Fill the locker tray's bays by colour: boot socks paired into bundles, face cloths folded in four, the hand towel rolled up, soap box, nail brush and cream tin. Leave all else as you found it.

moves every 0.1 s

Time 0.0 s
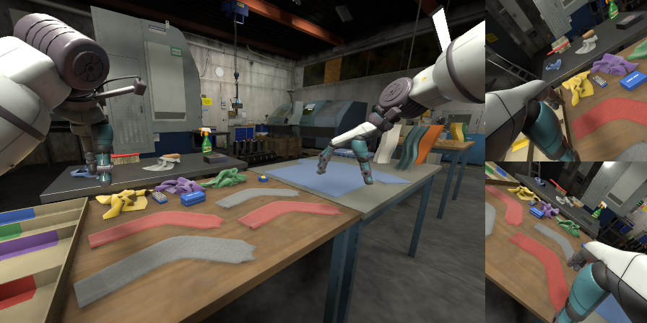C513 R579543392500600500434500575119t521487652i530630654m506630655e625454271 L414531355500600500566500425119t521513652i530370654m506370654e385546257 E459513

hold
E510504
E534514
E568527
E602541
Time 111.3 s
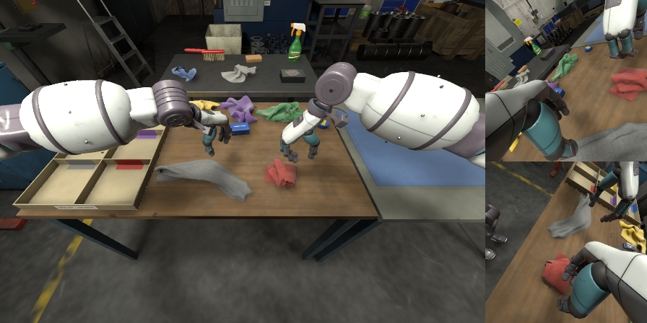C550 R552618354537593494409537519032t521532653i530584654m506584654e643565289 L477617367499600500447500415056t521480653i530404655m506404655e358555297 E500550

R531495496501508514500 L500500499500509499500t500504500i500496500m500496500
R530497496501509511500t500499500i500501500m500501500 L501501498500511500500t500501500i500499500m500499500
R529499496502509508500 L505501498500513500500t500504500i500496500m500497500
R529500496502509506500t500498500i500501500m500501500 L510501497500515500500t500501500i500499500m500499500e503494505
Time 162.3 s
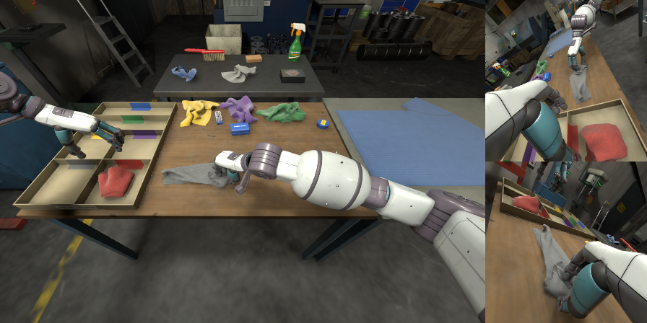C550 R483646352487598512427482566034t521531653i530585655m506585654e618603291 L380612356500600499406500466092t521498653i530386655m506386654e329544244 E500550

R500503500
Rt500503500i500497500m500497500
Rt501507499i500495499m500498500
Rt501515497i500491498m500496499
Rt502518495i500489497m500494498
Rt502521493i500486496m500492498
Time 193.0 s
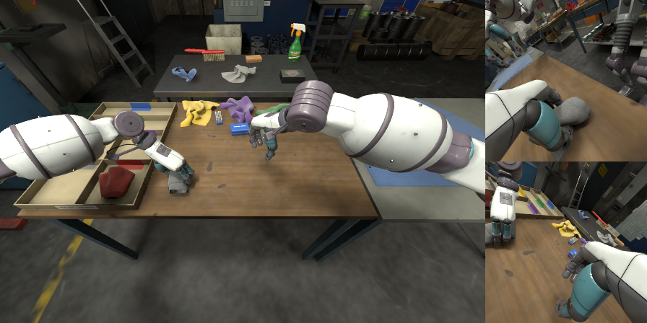C550 R516612357500600500451500587048t521524653i530592654m506592655e636574293 L437647351501600500403501523020t524450649i529399657m505421654e345565276 E500550

L500495501i500503499
L501491501t500487496m501512496
L501487500t500481494i500508497m501520495
L500484500t499487497i500503498m501518496
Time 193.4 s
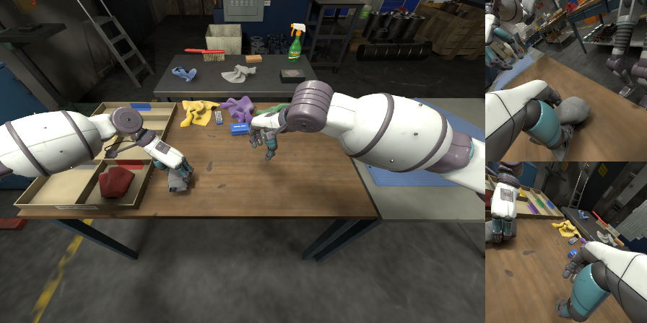C550 R516612357500600500451500587048t521524653i530592654m506592655e636574293 L437643351501600500403500523015t524449650i529405655m506423656e345564276 E500550

L499482500t499492498i500498499m501516496e497490500
L498481500500498500500t498494499i501494500m500515496
L497479499500496500500t498496499i501494500m500513496
L492475498500493500500t498497500i500495500
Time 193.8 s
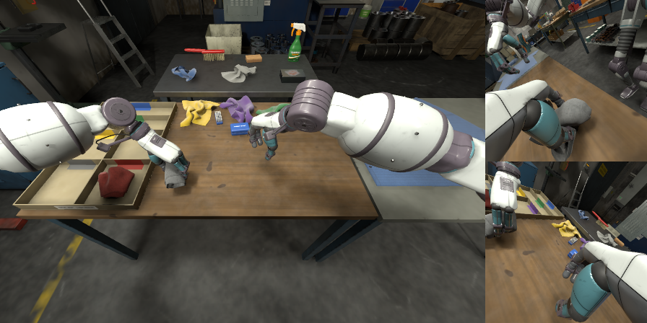C550 R516612357500600500451500587048t521524653i530592654m506592655e636574293 L436635350500600500402500520022t524454653i530398655m504426658e343560274 E500550

L486470498499490500500t498496499i500496500
L479468498499488500500t498496499i500497500m501510496
L475468499500488500500t498496499i500497500
L471473499500488500500t498496499
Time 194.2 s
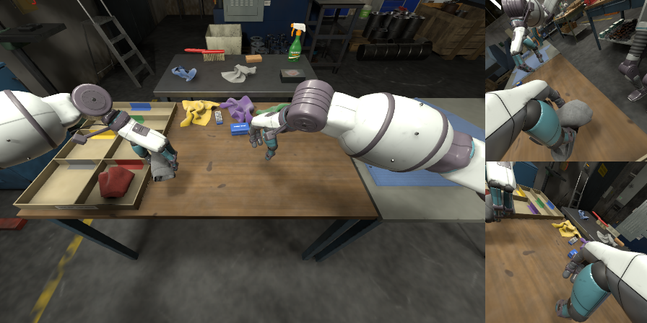C550 R516612357500600500451500587048t521524653i530592654m506592655e636574293 L428622350500600500400500504026t523457654i530394655m504427657e338555266 E500550

L470479498500488500500t498496499m501508497e487484474
L468489497499487500500t499496499i500499500e488486473
L467496497500486500500
L464500498500484500500t499496499
